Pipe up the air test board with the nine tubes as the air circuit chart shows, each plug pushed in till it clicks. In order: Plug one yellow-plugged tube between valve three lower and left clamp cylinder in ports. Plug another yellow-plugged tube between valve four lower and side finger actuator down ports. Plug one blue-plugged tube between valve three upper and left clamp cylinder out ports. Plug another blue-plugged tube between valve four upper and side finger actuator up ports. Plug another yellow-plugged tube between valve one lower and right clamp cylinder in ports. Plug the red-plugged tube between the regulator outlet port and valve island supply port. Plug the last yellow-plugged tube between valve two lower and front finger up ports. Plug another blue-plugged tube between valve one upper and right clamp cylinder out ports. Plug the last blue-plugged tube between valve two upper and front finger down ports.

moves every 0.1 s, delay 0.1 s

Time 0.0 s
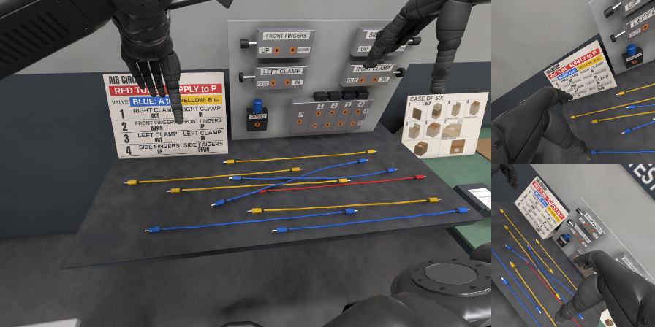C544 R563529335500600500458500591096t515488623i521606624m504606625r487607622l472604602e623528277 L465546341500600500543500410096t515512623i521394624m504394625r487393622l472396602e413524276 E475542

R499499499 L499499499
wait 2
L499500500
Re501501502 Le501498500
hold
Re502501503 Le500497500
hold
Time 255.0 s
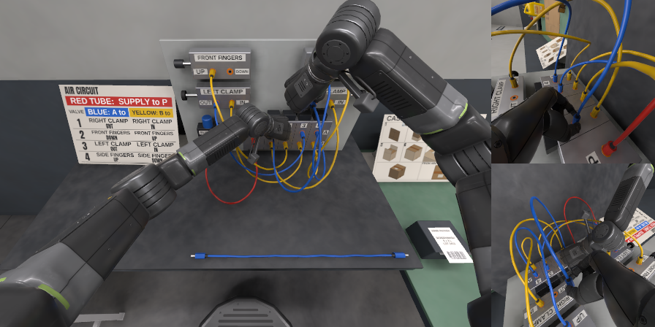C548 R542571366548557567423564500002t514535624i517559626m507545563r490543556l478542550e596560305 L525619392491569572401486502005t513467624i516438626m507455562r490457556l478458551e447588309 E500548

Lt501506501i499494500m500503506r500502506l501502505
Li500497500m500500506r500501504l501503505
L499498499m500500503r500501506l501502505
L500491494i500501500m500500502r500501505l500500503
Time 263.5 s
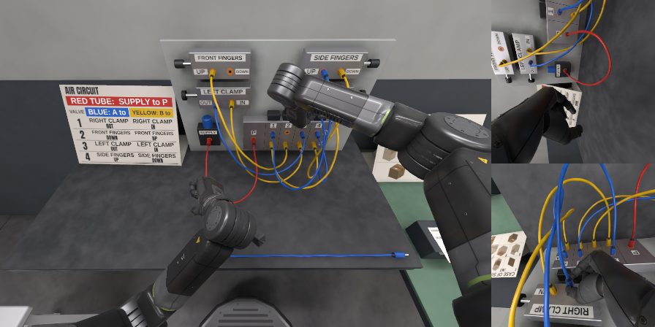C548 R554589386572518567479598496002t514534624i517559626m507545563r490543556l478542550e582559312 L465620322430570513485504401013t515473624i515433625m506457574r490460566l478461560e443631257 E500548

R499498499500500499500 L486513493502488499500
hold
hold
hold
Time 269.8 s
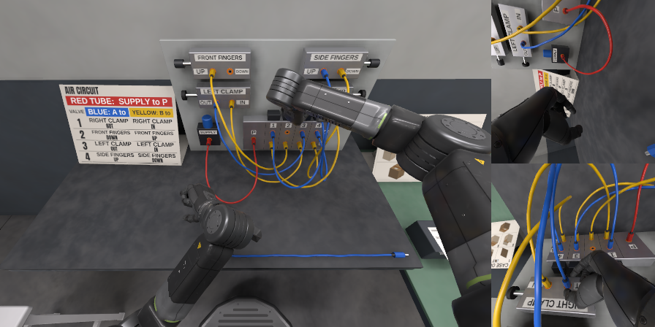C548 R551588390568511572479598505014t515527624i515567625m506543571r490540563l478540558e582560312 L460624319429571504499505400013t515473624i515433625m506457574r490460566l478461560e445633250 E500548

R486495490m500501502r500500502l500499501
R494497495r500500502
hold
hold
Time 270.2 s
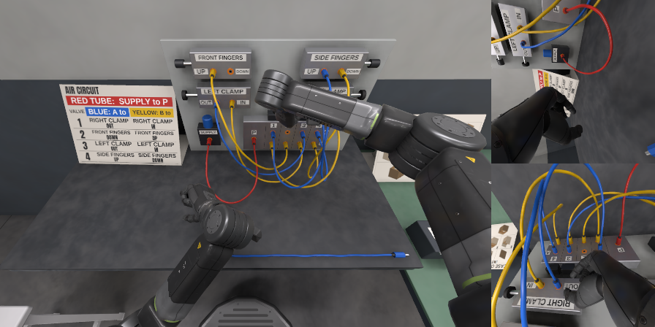C548 R545587386568511572479598505014t515527624i515567625m506544574r490540565l478539559e579560313 L460624319429571504499506400013t515473624i515433625m506457574r490460566l478461560e446633250 E500548

hold
R495492489498501507500t500501500 Lt500499500i500502500
R490486479497502515500t501505499i501495499e508495498 Lt501495499i501505499r500500499
R488482473497503519500t500501500i500498500e513494496 Lt500499500i500502500r500500499
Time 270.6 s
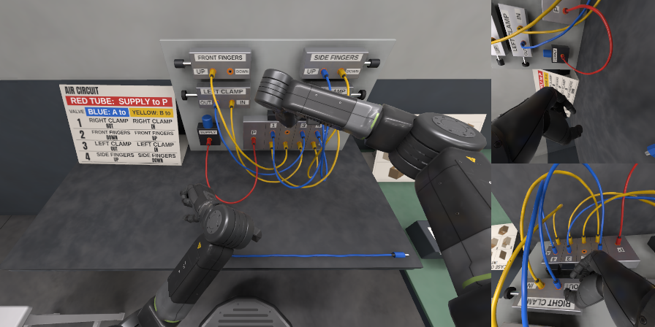C548 R545586385568514572476597504014t515527624i515567625m506544574r490540566l478539560e580560313 L460625319429571504499505400013t515473624i515433625m506457574r490460566l478461560e445633250 E500548

R489484473497503518500t501505499i501495499e512497496 L502500499r500499500
R491486475497502518500t500499500i500501500e513502495 L510502504r500500501
R492487475497502519500 L518505510
R495488476498502519500i499502501 L524506513e512496515
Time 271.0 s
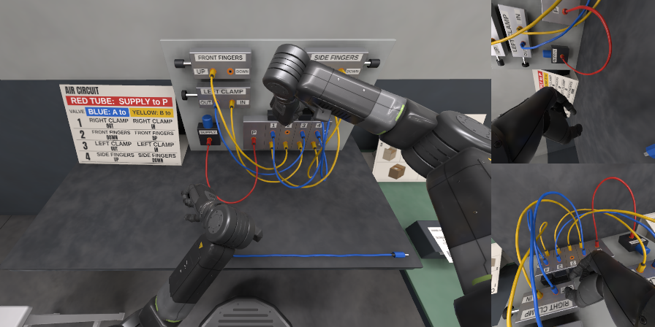C548 R540581375564534569452588501008t515531624i516563625m506544574r490540566l478539560e585559311 L462625320429571504499505400011t515471624i515435625m506457574r490459566l478461560e447633250 E500548

R497490476498501519500 L525507514e507494522
R498492476499500519500 L524507513e505493524
R499492476500500519500 L524507513e505493524
R500494477500500519500 L524507512e507492523
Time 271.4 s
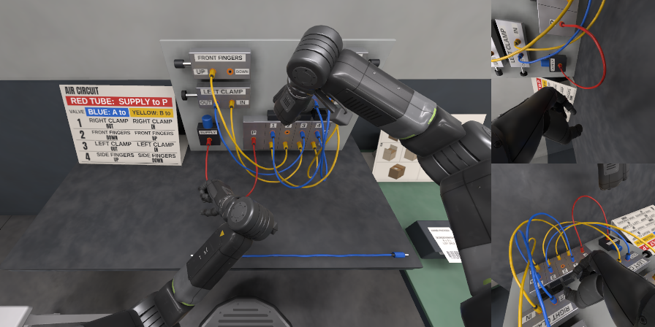C548 R538578365553552567430572500011t515529624i515565626m506544574r490540566l478539560e592562307 L471628326429570504499506400011t515472624i515435625m506457574r490460566l478461560e450631258 E500548

R501494479500500518500 L522506512e507492521
R501496486500500511500 L514504507e505494513
hold
R497499498
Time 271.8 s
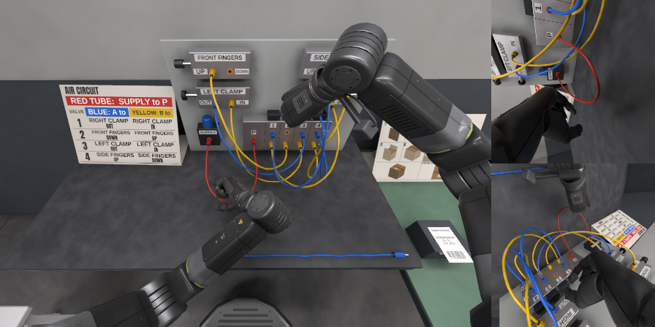C548 R538576357540563567416554500011t515529624i515565626m506544574r490540566l478539560e600566302 L480631330429570504499506400011t515472624i515435625m506457574r490460566l478461560e453627266 E500548

R497499499 L497499499
hold
hold
hold
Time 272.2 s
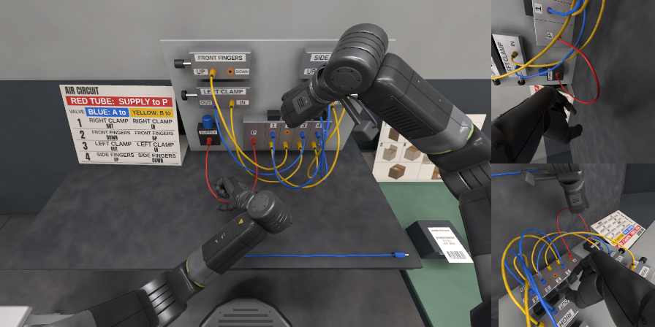C548 R538576357540563567416554500011t515529624i515565626m506544574r490540566l478539560e600566302 L480631330429571504499506400011t515472624i515435625m506457574r490460566l478461560e453628266 E500548

R500500499 L500499500
hold
hold
hold
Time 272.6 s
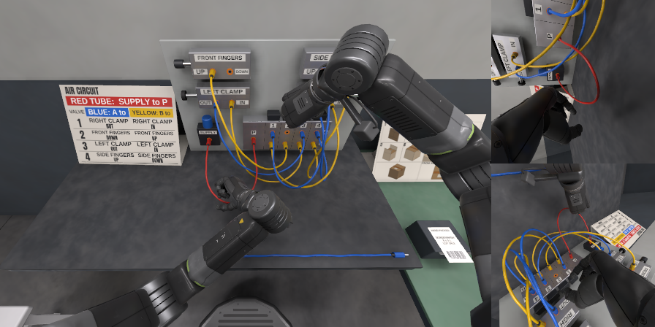C548 R538577357540563567416553500011t515529624i515565626m506544574r490540566l478539560e600566302 L480631331429571505499506400011t515472624i515435625m506457574r490460566l478461560e453627266 E500548

B496501500
B485505500
B471510500
R497496493501500500500 L497498494 B458515501
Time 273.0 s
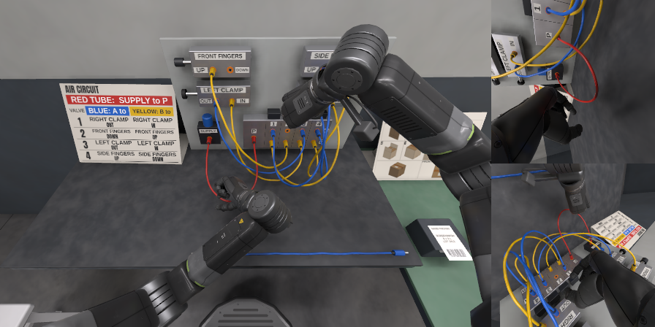C549 R538577356540563566415553500011t515529624i515565626m506544574r490540566l478539560e600566301 L480631329429570504499505400011t515472624i515435625m506457574r490460566l478461560e452627265 E500548

B449518501
B447519501
B452517500
B463513500
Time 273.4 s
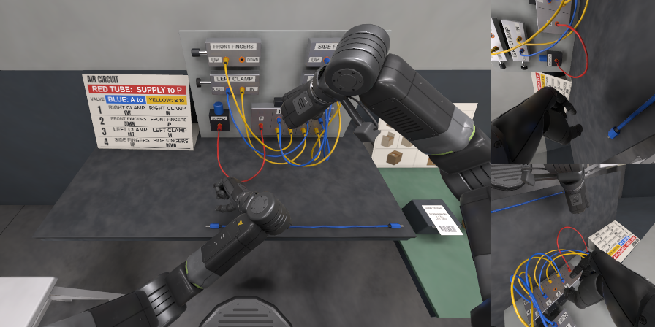C548 R538576357540562568416553500011t515529624i515565626m506544574r490540566l478539560e602566306 L480631331429571505499506400011t515472624i515435625m506457574r490460566l478461560e454628270 E500548

B477508500
hold
hold
R501501504
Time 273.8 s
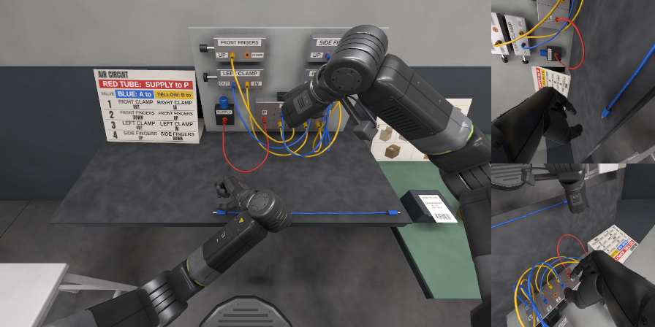C548 R538576358540563567415553500011t515529624i515565626m506544574r490540566l478539560e601566303 L480631332429571505499506400011t515472624i515435625m506457574r490460566l478461560e453627268 E500548

hold
hold
hold
hold
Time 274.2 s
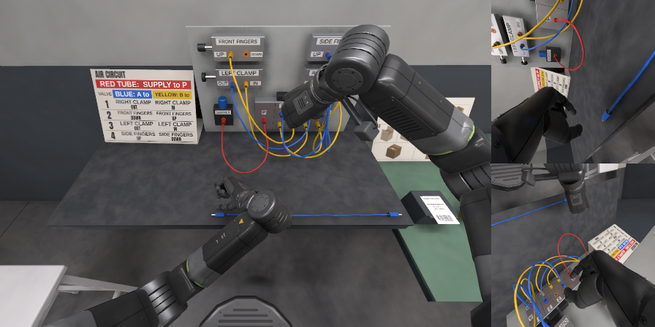C548 R538577357540563567415553500011t515529624i515565626m506544574r490540566l478539560e600566301 L480631330429571505499506400011t515472624i515435625m506457574r490460566l478461560e453627266 E500548

hold
hold
hold
L499506500e494499503
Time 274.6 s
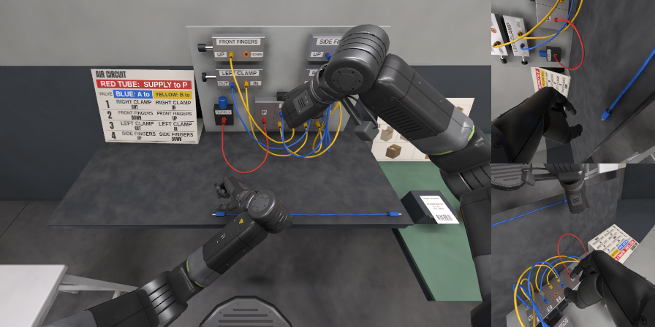C548 R538577357540563567415553500011t515529624i515565626m506544574r490540566l478539560e600566302 L480631331429571505499506400011t515472624i515435625m506457574r490460566l478461560e453627266 E500548

L498512500e490499506
L498511500e491499505
hold
hold
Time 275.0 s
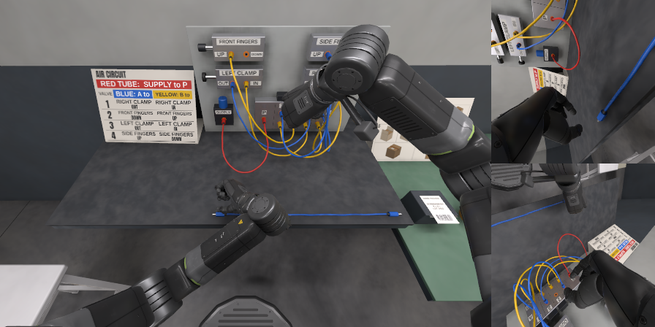C548 R538577357540563567415553500011t515529624i515565626m506544574r490540566l478539560e601566302 L480635331429570505499506400011t515472624i515435625m506457574r490460566l478461560e450627268 E500548

hold
L499511499
L499522499
L498527499
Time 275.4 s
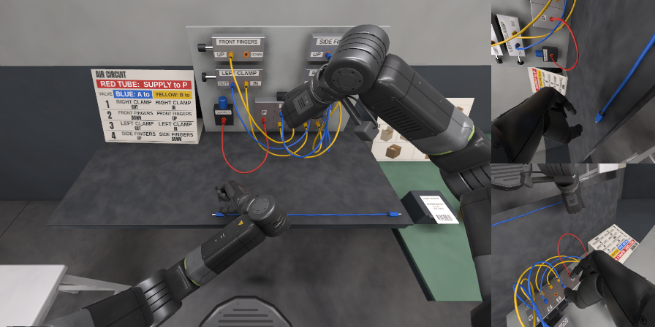C548 R538577357540563567415553500011t515529624i515565626m506544574r490540566l478539560e600566302 L480638331429571504499505400011t515472624i515435625m506457574r490460566l478461560e450627267 E500548

L499524499
L499521499
L499519499
L499515499
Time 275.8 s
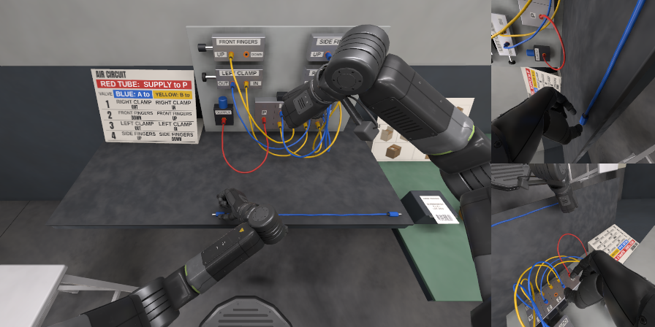C548 R538577357540563567415553500011t515529624i515565626m506544574r490540566l478539560e601566302 L480648331429570504499506400011t515472624i515435625m506457574r490460566l478461560e449629264 E500548

L499511499
L499506500
Lt501500500
Lt503500500
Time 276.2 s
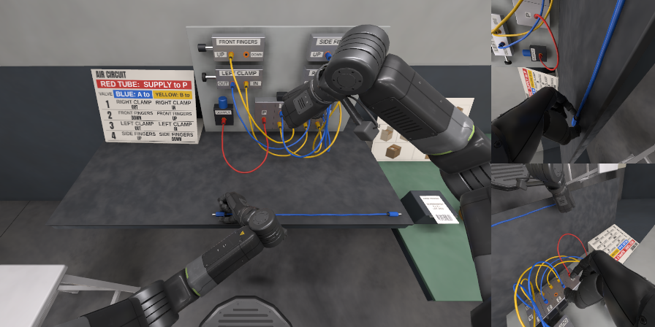C548 R538577357540563567415553500011t515529624i515565626m506544574r490540566l478539560e600566302 L480652331429570505499506400011t512472624i515435625m506457574r490460566l478461560e449629263 E500548

Lt504500500
hold
Lt503495500i500505500
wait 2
Lt503495500i501506500
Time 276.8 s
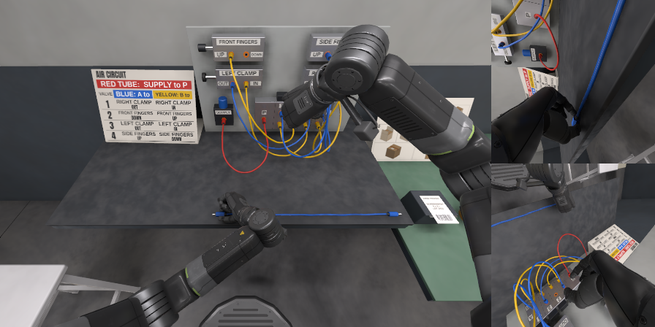C548 R538577357540563567415553500011t515529624i515565626m506544574r490540566l478539560e600566302 L480652332429570505499506400007t512469624i515437626m506457574r490460566l478461560e449629263 E500548

Li501507500
Lt502495500
Lt502500500i501506499
Lt503490497i502513495m500500499r500500498l500500499
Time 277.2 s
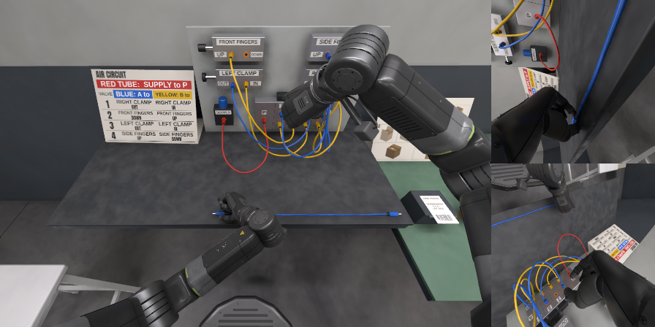C548 R538577357540563567415553500011t515529624i515565626m506544574r490540566l478539560e600566302 L480651332429570505499506400004t513467625i515440627m506457574r490460566l478461560e449629263 E500548

Lt504480493i504523491m500500497r500500497l501500497
Lt505473488i506529486
R497505499501503503500 L494499498i505527487m500500497r500500497
R495516498503508508500 L484494499t504474489i505528487m500500497r500500497l501500498
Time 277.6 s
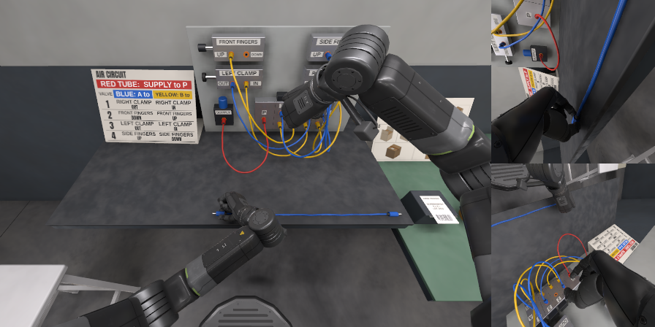C548 R538577357540563567415553500011t515529624i515565626m506544574r490540566l478539560e600566302 L480651332429570505499506400001t513465624i516442626m506456571r490460564l479461557e449629263 E500548

R493525497504511512500 L473490500m500500497l500500498
R492528497504512513500 L466489501t503481493i503521491m500500497r500500497l500500498e473500499
R492527497504513513500 L462491501t503488497i501514495m500500497r500500497l500500498e469499498
R493527496504513513500 L459493502500499500500t504488497m500500497l500499498e467499496
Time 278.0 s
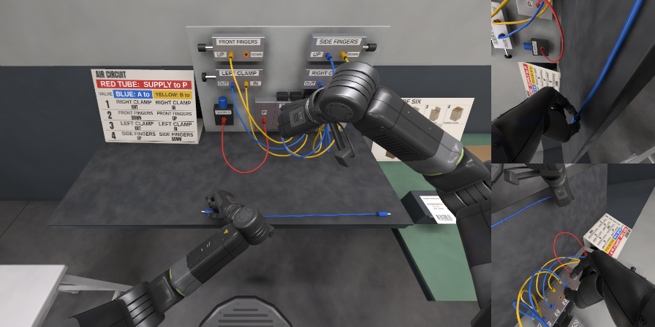C548 R536587356539566564409538517011t515529624i515565626m506544574r490540566l478539560e602574298 L469648332429571505499506400001t512465624i517442626m506456568r490460560l479461555e441630262 E500548

R494527496505513513500 L458494502m500500497r500499497l500499498
R495527495505513513500 L457495502i502513496m500500497l500499498
R495527494505514513500 L457495502
R495526493504515512500 L457496502
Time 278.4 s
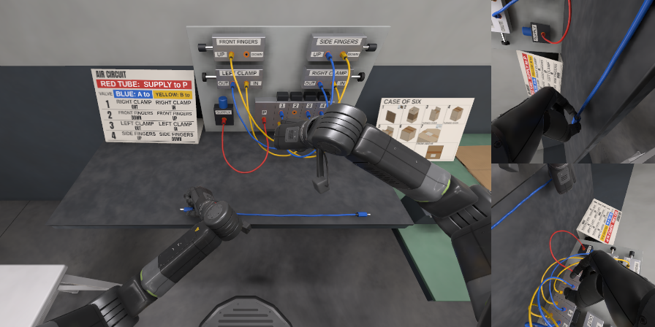C548 R534599355539569561409519536011t515529624i515565626m506544574r490540566l478539560e604584293 L453646333429571504500506400003t514467624i516442626m506456564r490459557l478459552e428629259 E500548

R495525493504515510500 L457496503i502513495m500499499r499499499l500499499
R496524492504516508500 L457497503e465490492
R497523491504517507500 L457498503
R498522490504518506500 L457498504r500498499
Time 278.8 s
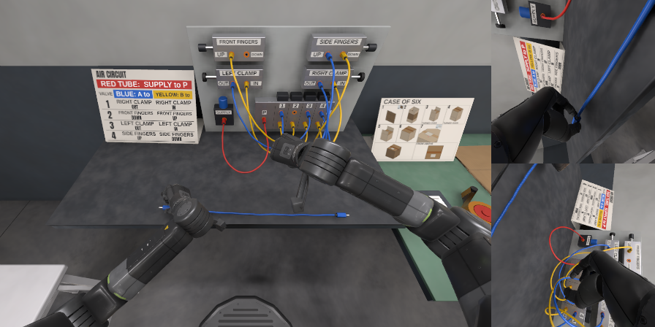C548 R532609352542572556417505556011t515529624i515565626m506544574r490540566l478539560e602595287 L435645334429571504500506400003t514467624i517442626m506455563r490459556l478458551e415626256 E500548

R500522489503518504500 L457499503
R500520488503518503500 L457499503
R501519488502519502500 L457498503
R501518488501519501500 L458498503
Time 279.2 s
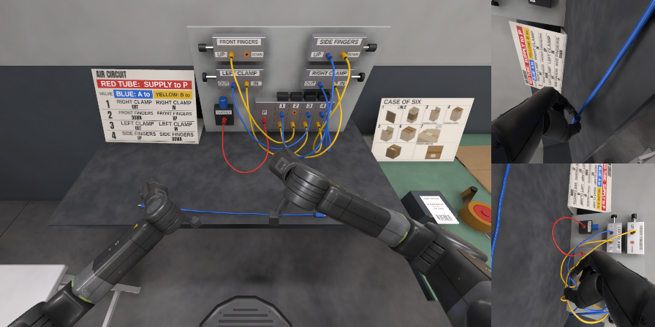C548 R533618347551572547434497575011t515529624i515565626m506544574r490540566l478539560e596604283 L418645336429571504500506400003t514467624i517442626m506455563r490457556l478458551e402621251 E500548

R502517487501519500500 L458498503
R502516486501519499500 L458498503e472480490
R503515486501520499500 L467498503
R504514486500519499500 L483498501
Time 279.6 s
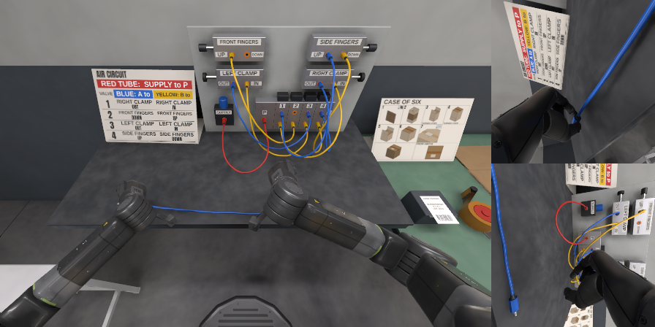C548 R534625342561572533457495590011t515529624i515565626m506544574r490540566l478539560e588612281 L401645338429571504500506400003t514467624i517442626m506455563r490457556l478458551e392614247 E500548

R505514487500519499500
R506514486501519499500
R505513486501519499500e472521483
R505513485501519499500e463530467 L501499500
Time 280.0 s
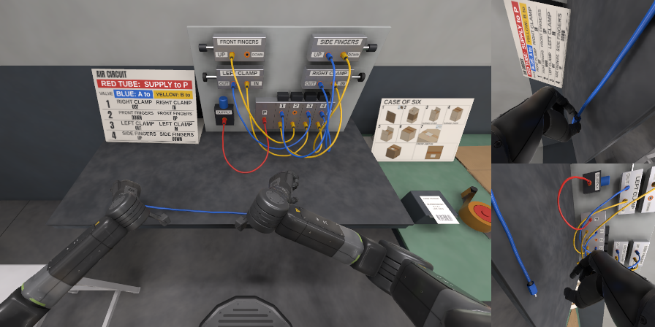C548 R536631335569571516483495598011t515529624i515565626m506544574r490540566l478539560e580617280 L398645338429571504500506400003t514467624i517442626m506455563r490457556l478458551e389612246 E500548

R505511487500516500500e467526468
Re483512482
hold
R502500501500500499500
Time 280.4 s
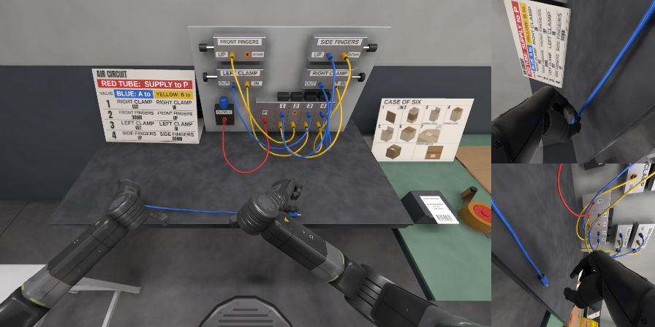C548 R537634331570571504500494600011t515529624i515565626m506544574r490540566l478539560e568626270 L398645338429571504500506400003t514467624i517442626m506455563r490457556l478458551e389612246 E500548

hold
hold
Lt503486496
hold
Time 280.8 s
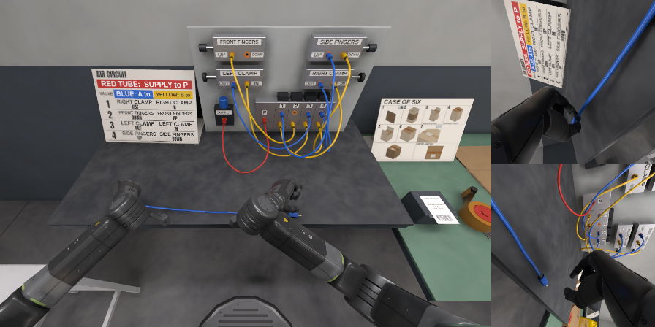C548 R537635331571570503501495600011t515529624i515565626m506544574r490540566l478539560e568626269 L398645338429571504500506400003t514467624i517442626m506455563r490457556l478458551e389612246 E500548

L501499500
L502499501
hold
hold
